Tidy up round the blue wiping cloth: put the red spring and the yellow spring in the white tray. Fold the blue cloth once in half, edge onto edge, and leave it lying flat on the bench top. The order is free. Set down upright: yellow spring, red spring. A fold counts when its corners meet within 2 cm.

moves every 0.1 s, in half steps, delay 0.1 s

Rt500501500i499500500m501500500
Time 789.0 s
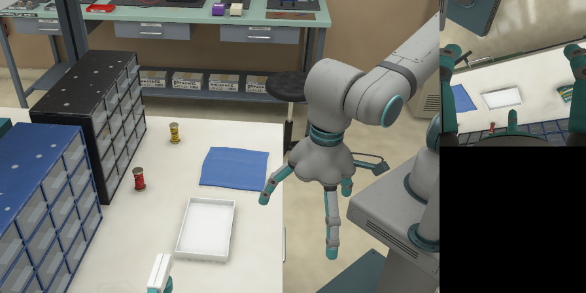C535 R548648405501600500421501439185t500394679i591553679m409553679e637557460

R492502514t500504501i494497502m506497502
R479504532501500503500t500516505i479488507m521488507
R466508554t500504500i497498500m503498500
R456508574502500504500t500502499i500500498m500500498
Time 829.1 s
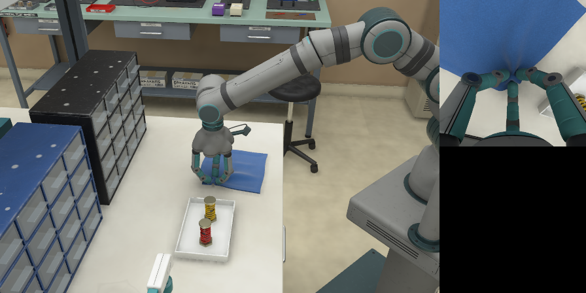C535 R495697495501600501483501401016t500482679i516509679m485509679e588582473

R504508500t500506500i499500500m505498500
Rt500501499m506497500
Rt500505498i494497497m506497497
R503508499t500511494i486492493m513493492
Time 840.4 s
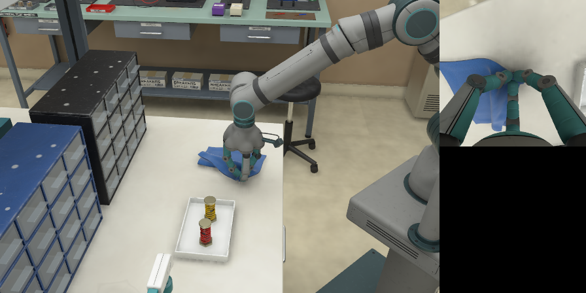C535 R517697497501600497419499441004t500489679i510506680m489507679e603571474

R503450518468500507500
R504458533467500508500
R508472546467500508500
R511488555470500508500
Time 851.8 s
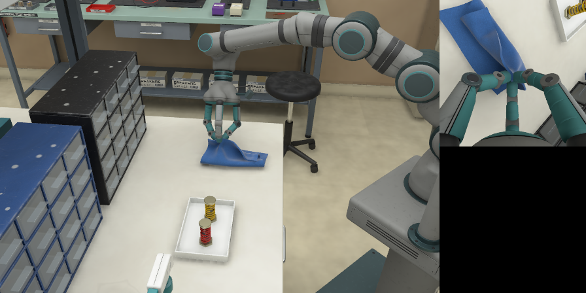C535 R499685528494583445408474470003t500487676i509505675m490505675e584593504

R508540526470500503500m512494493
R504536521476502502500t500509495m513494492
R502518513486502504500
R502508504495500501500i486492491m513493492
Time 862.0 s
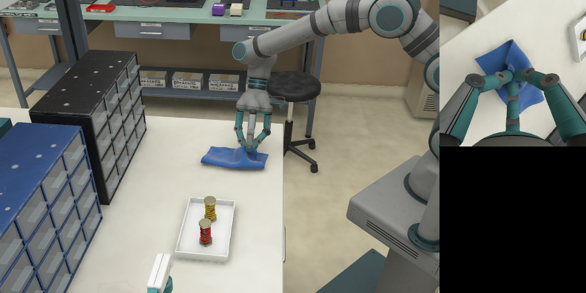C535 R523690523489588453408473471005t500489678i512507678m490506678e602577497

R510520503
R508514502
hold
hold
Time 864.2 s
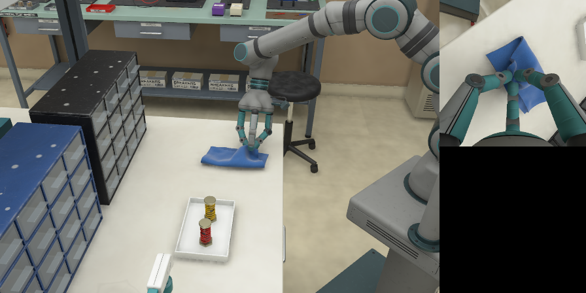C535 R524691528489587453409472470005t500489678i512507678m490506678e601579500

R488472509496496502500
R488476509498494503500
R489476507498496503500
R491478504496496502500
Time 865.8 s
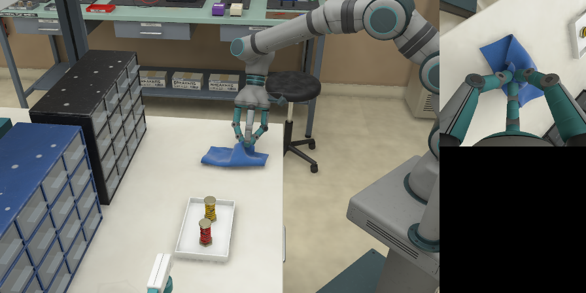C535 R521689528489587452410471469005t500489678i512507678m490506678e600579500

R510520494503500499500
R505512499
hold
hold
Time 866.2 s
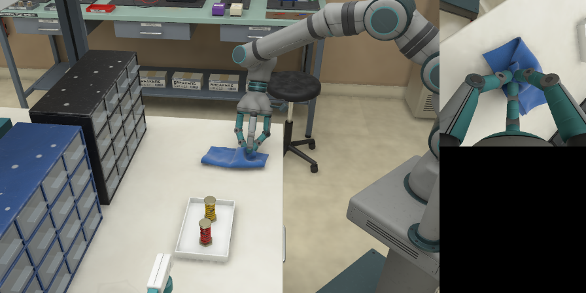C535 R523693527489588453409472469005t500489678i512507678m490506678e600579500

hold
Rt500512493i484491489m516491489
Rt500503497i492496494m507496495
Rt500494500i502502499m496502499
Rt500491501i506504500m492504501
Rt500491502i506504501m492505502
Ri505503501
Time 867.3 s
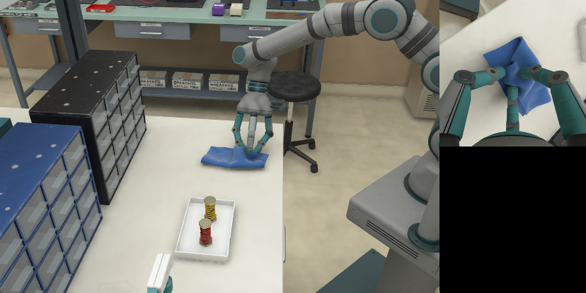C535 R523693527489588453409472469032t500474679i522512679m478512679e600579500

Rm499501500
hold
R499492502t500497500i503501500m498501500
R500478504
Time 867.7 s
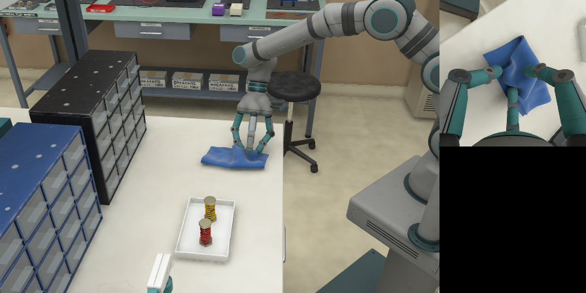C535 R523693527489588453409472469045t500468679i528516679m472516679e600579500

R500464507503500499500t500492500i507504500m493504500
R499452509505500499500i506504500
R495446501514500496500t500490500i509506500m491506500
R489450487525500494500t500491500i509505500m491505500
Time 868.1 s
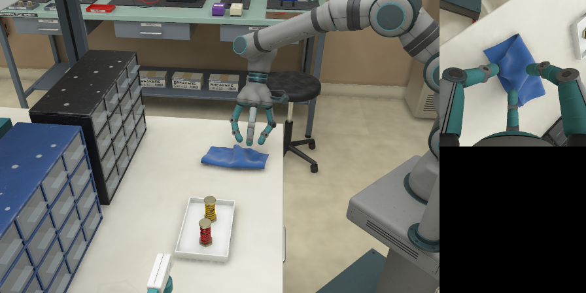C535 R523685528490589456409474468059t500460679i534520679m466519679e602576498

R484456479531500490500t500491500i509505500m491505500
R483458478531500490500t500490500i509505500m490505500
R484458479533500492500t500491500i508505500m492505500
R484458479533500492500t500489500i510506500m490506500
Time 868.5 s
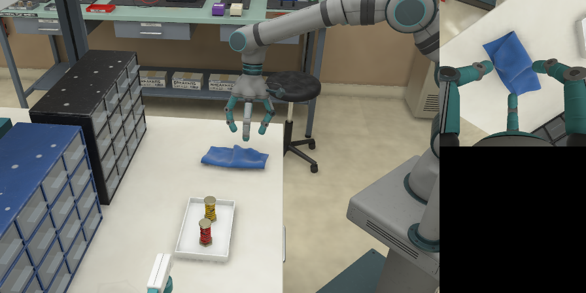C535 R520675524496597478408488464084t500448679i545526679m455526679e607570489

R486464480530500492500t500492500
R491470483525500494500t500492500i508504500m492505500
R494482490515500495500t500495500i505503500m495503500
R498492496
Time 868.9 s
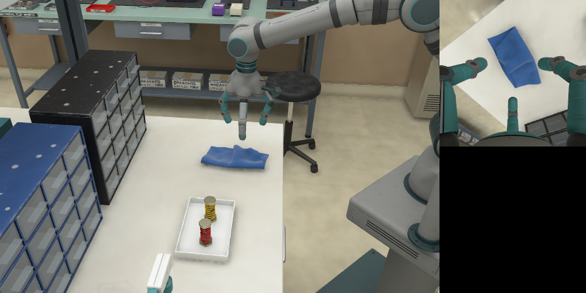C535 R518668521501600498407500463105t500438679i554531679m446531679e610567481

hold
hold
R500500500
R504504500501494503500t500502500i497498500m503498500
R513512498502486508500t500508499i490494499m509494499
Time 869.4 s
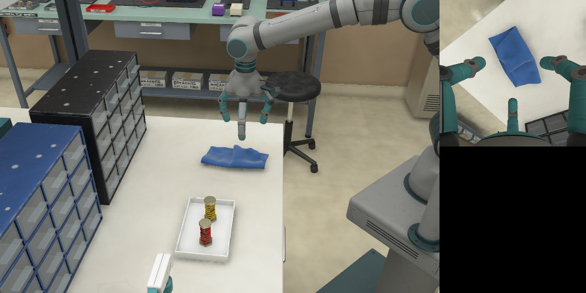C535 R517668521502600499407501463109t500436679i556532679m444532679e610567480

R520518498505478512500t500505500i496497500m504497500
R524522498505472515500t500505500i496498500m504497500
R527524497504470516500t500505500i496498500m504498500
R524524498504470516500i496498500
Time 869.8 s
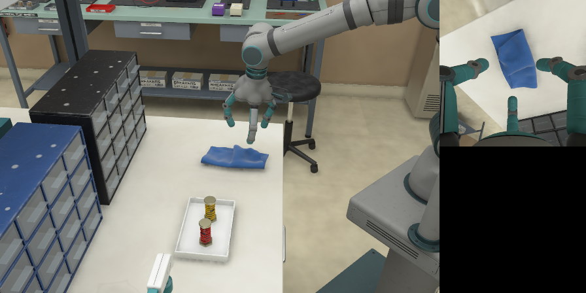C535 R522672521492600502416494446096t500442679i550529679m450528679e617564478

R524524498504468516500t500508500i494496500m506497500
R527526497504468516500t500504499i495497499m506497499
R528526496504470516500t500504500i497498500m504498500
R527526497504470516500t500507500i494497500m506496500
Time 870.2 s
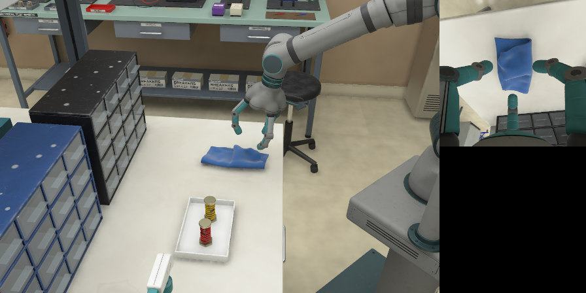C535 R528678520479598501434486427081t500450678i544525678m457525678e626562477

R526526499505470515500t500504499i495498499m504498499
R525526501505470515500t500503500i497499500m503498500
R522524502504472514500t500511501i491495501m510495501
R518520501502478513500t500510501i492495501m509495501
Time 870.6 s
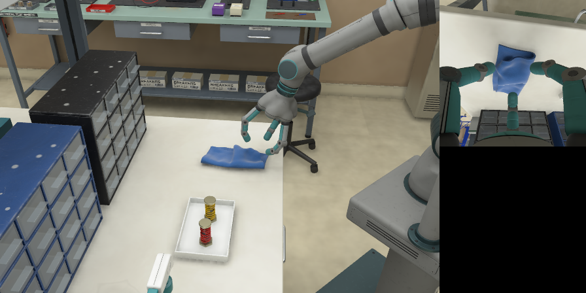C535 R533685520467594498454483413071t500454678i539523678m461522678e632562476

R512512500500486507500t500511500i491494500m510494500
R505504499501494503500t500503499i496497499m504497499
Rt500508497i491495496m509494496
Rt500501500i498499500m502499500
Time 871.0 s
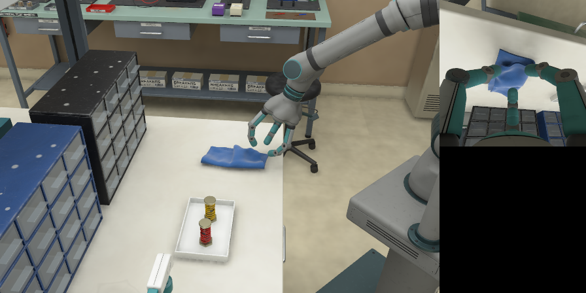C535 R535687520462593496463481409049t500466678i530517678m471517679e634562476

Rt500506498i493496497m508496497
Rt500499502i501501502m498502502
R499500502502496501500t500501500i499500500m501499500
R496500502506486501500t500498501i502501501m498501501
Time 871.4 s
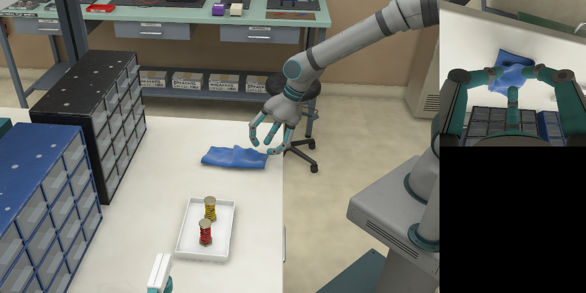C535 R535687520463593496464482409039t500470678i526515677m476514677e634562476

R496500502511476504500t500504498i495497498m506496498
R497502501515470506500t500500501i501500500m500500501
R499502502515468506500t500504499i496497499m505497498
R500504504515468506500t500498501i502501501m498501501
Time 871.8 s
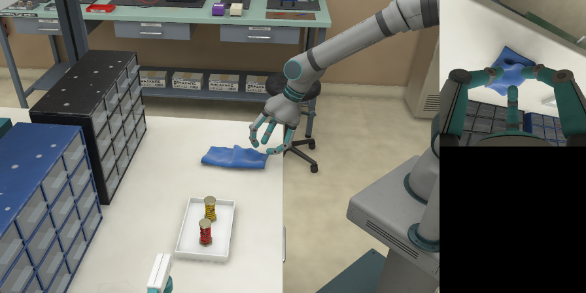C535 R534687521460592497479488403036t500471677i524514677m478513677e634562476

R500504504517468507500t500503499i496498499m505497498
R498502503517468507500t500498501i503502502m498502502
R496502502515468506500t500503499i497498499m503498499
R498502503515468506500t500498501i502501502m497501502
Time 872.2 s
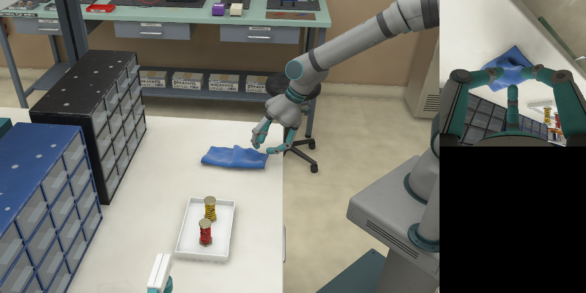C535 R534688522456590498508501400035t500471678i524514677m479513677e635563476

R497502505517468507500t500503499i496498498m504497498
R495504504517468507500t500498501i502501501m498501501
R496504502513472505500t500503499i496498498m505498498
R499504502510480503500t500498501i502501502m498502502
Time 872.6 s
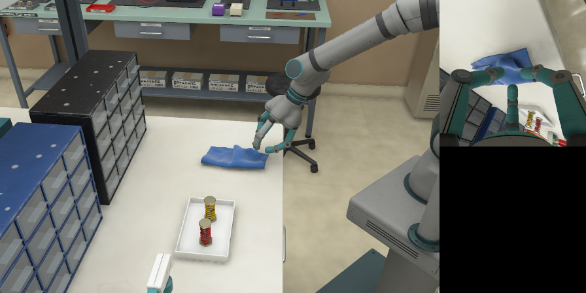C535 R533689524452588497532514406033t500472678i523513677m479512677e635564476

R499502502507484504500t500505498i495497498m505497498
R499500502507486504500t500510496i488493494m511493494
R499500502505488503500t500499500i500500501m499500500e509514496
R499502502505488503500t500496502i505503503m494504503e519534491
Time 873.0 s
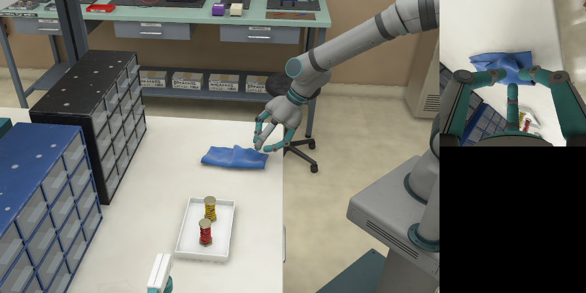C535 R532689524450587496543521412018t500479675i516509674m486508674e635565477

R500506500506490501500t500497502i504502503m495503503e526548487
R500510500504492500500t500506498i493496496m506497497e527554486
R500512500503492502500t500513494i484491491m515491491e527560486
R502514501505492503500t500498502i503502502m496503502e526562487
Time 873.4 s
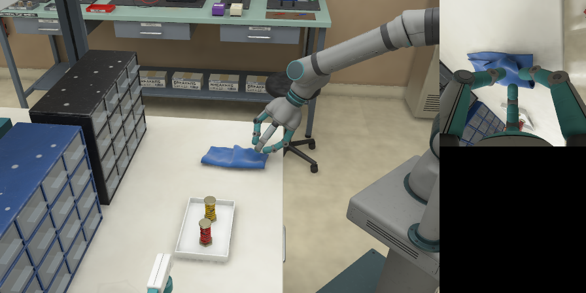C535 R532691524450586495550524417021t500478676i517510676m484509676e639574474

R497516501e514544492
R493516500e497522501
R488510497
R484504495m498501501
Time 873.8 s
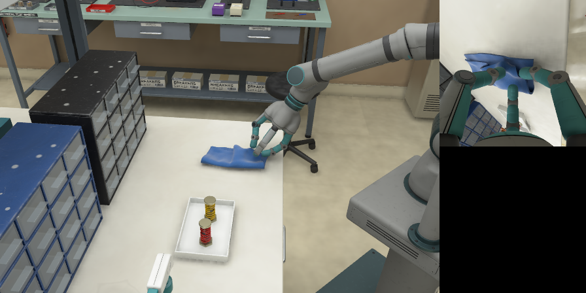C535 R531694525449586495552526418031t500474679i522512678m479513678e642584473

R481498496
R483498497
R488500497
hold
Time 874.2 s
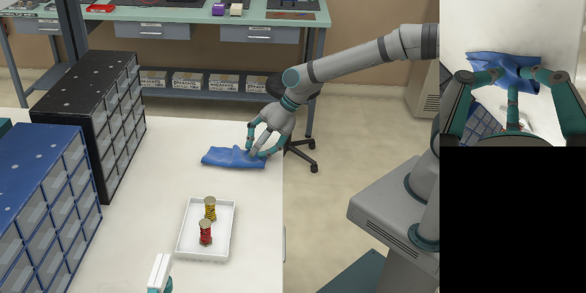C535 R527694524449586495552526418032t500474679i522513679m478513679e640584474

hold
hold
R502502501499500497500t500501499i499499499m501499499
R502504501501500494500t500505498i495497497m506496497
R504504500501500491500t500505500i496498500m504497500
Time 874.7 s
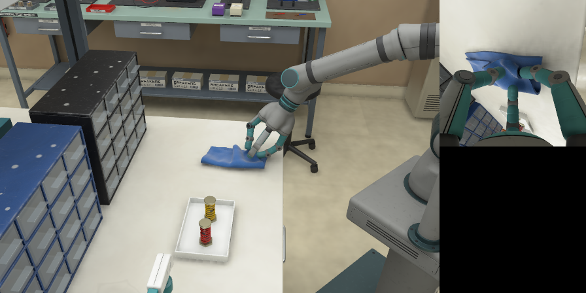C535 R527695524450586495552526418031t500474679i522513678m478513679e639584474

R507504500501500491500t500510501i492496501m508495501
R506504501502500492500t500510501i493496502m508496502
R507506500501500494500t500502499i497498499m503498499
Rt500509495i488493493m512493493
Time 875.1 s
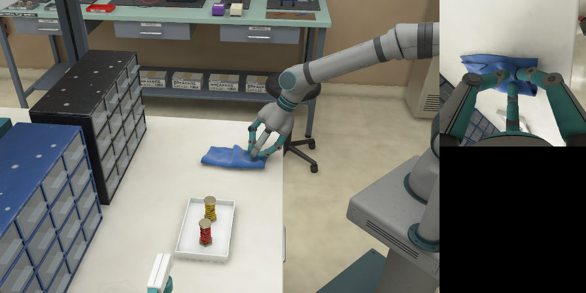C535 R528696524456589496553523419012t500485679i514509679m486508680e637584475

Rt500514492i482489488m518489488
R500498500t500516493i482489489m518489489
R500496500
R502488501499502502500m516492490
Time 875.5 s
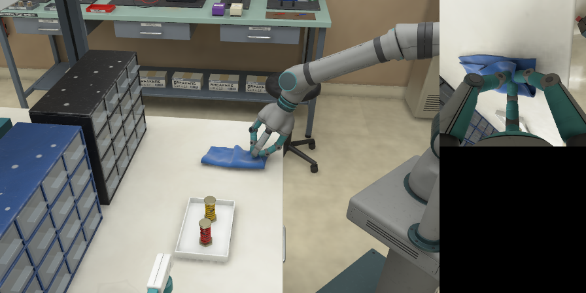C535 R529696524456590496554523419003t500489677i510505676m491504676e637584475

R503480502496504502500
R504476500497506505500
R507476500498510508500
R514478496499516509500
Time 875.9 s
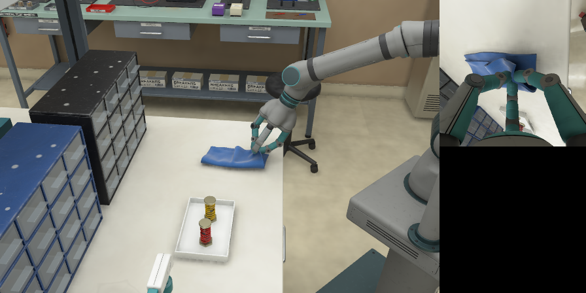C535 R529691524453588497550523416002t500489677i510505677m491504677e640583474

R520482493501520510500
R521486492503522511500
R518490490503520511500
R510494494500512507500
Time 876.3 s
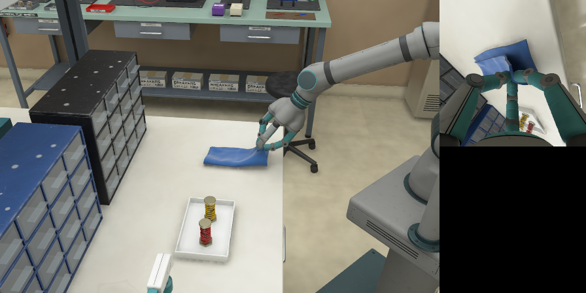C535 R534688522446584505534527410002t500489677i511505677m491504677e650581469

hold
hold
hold
R501506505502498501500
R505512512502496501500
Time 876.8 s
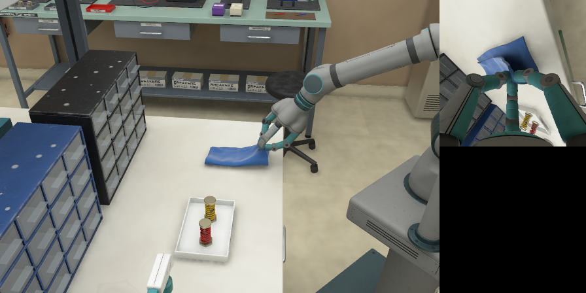C535 R534687522444583507530528409002t500489677i511505677m491504677e653581468

R505518515501496503500
R505520512
R503522506500498504500
R503520502
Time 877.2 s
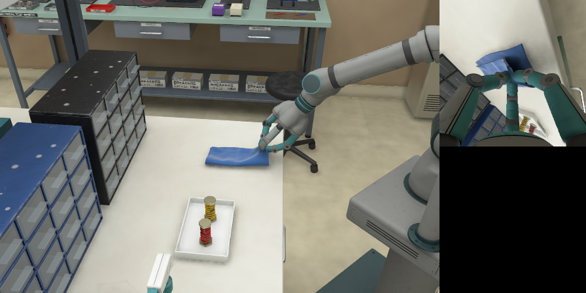C535 R535691525443582506532529410002t500489677i511505677m491504677e652583469

R505522499501500503500
R504518498501500503500
R502510497
hold
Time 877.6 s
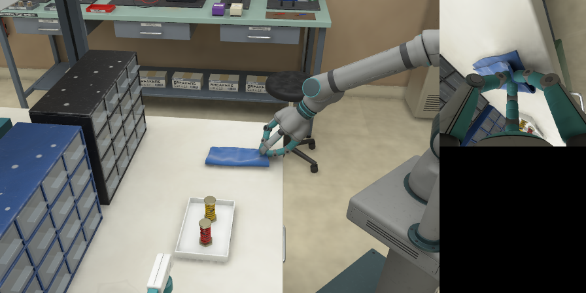C535 R536695525441581506532530410002t500489677i511505677m491504677e651584469

hold
hold
R497496501t500510494i486493491m514493491
R493494500t500502497i494498496m505498496
R488492500t500490501i507505501m492506501
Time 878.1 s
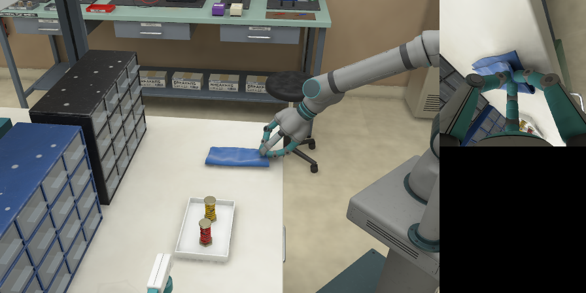C535 R536696524441580506532530410002t500489677i511505677m491504677e651584469

R491490499t500487501i511507502m488508502
R505494499t500486502i512508503m487509503
R520500498t500493501i507505502m492505502
R529500498t500498501i502502501
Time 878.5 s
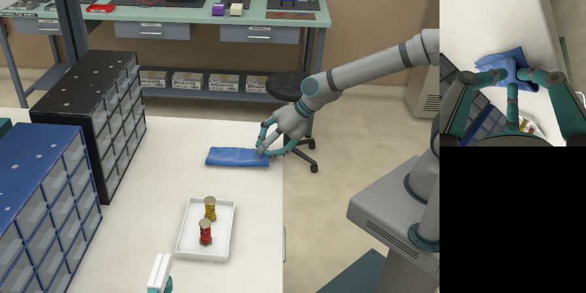C535 R535694524441580506532530410025t500477678i519511678m481511678e651584469

R529492498498502499500t500496500i504502500m496503500
R523474497493508491500
R513454498488516481500t500495500i505503500m495503500
R502446501486522476500t500494500i506503500m494503500
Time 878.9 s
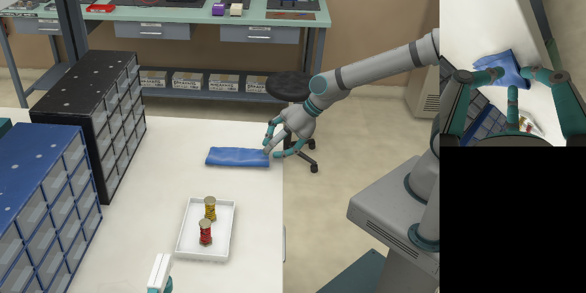C535 R541692524443582506530528409036t500472679i524514679m476514679e656582466

R493448500486526476500t500494500i505503500m495503500
R485456503487528478500t500492500i507504500m493504500
R477464503489528480500t500495500i505503500
R473470503491530481500t500492500i508505500m492504500
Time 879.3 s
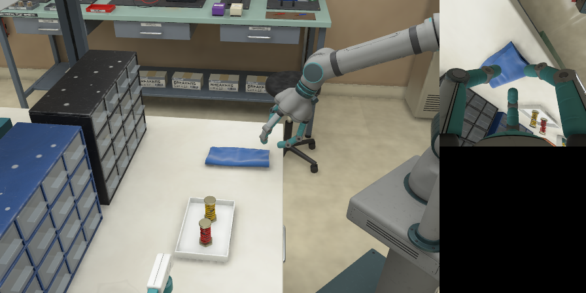C535 R540681524458591506515514402050t500464679i530517679m470518679e653577468

R472474504491530483500t500495500i505503500m495503500
R472478504493530484500t500491500i508505500m492505500
R470480503493530484500t500495500i505503500m495503500
R470480503490532485500t500491500i508505500m492505500
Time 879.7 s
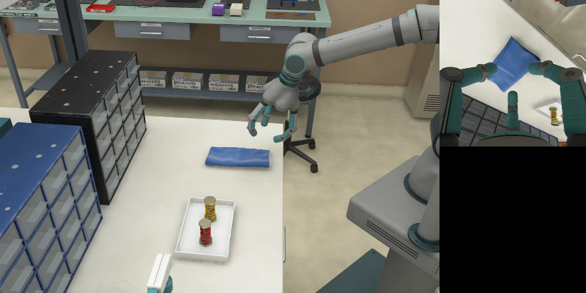C535 R535675524473596508493506400067t500456679i537522679m463522679e643575472

R471480502490532485500t500495500i505503500m495502500
R472480504493530484500t500490500i508505500m491505500
R474482505491530483500t500495500i505503500m495502500
R472480504490530485500t500490500i509505500m491505500
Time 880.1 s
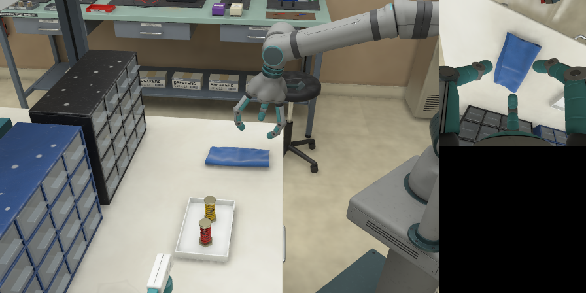C535 R529670524487599506469502405085t500448679i545526679m455526679e630574475

R472480504492530486500t500495500i505503500m496503500e444516516
R477484503494524487500t500492500i507504500m493504500
R483488502494518490500
R490492501497510494500m496502500
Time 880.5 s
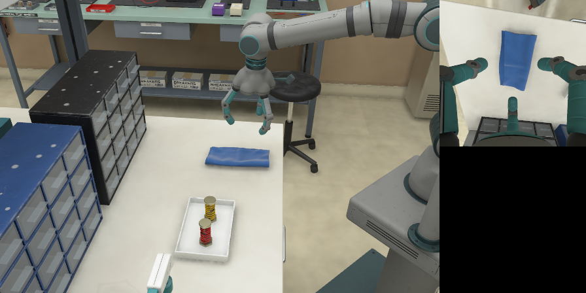C535 R524666525498600502451501413101t500440679i552530679m448530679e618577479

hold
hold
hold
hold
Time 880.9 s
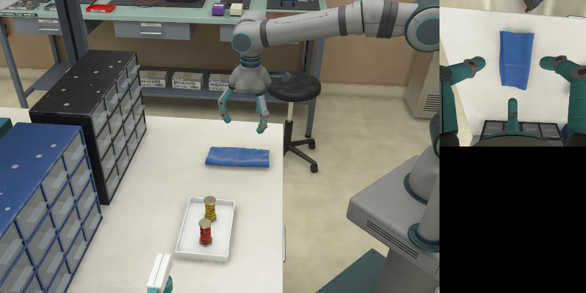C535 R522665525502600500445502416109t500435679i556532679m444532679e615578480

hold
hold
hold
hold
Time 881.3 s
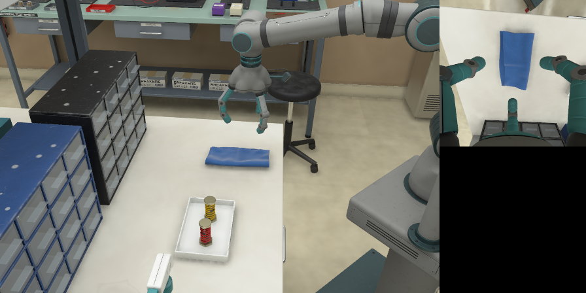C535 R522665525502600500446501416109t500435679i556532679m444532679e615578480

hold
hold
hold
hold
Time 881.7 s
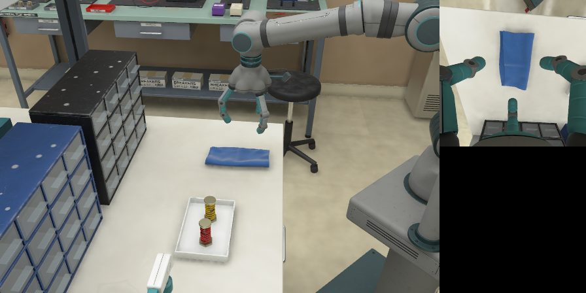C535 R522665525502600500446501416109t500435679i556532679m444532679e615578480

done
